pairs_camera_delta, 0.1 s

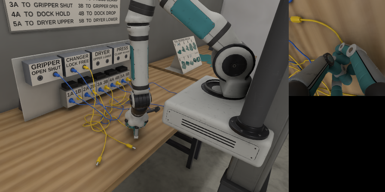R -47 146 988, -13 54 83, -54 66 -51, 27, tips 0 28 99, 7 -1 146, 16 22 108, -6 7 147, 15 4 119. Base. Camera 593, 9 -89 -45

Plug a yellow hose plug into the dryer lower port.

position x=+6 y=+6 z=-9 rotation rx=+0.0 ry=+0.7 rz=+0.3 grip=-3 thumb thumb_x=+0 thumb_y=-1 thumb_z=+1 index index_x=+2 index_y=-5 index_z=+0 middle middle_x=+0 middle_y=+0 middle_z=+0 ring ring_x=+2 ring_y=-3 ring_z=-1 little little_x=+1 little_y=+1 little_z=-2 | base forward=+0 left=+0 turn_left=+0.0
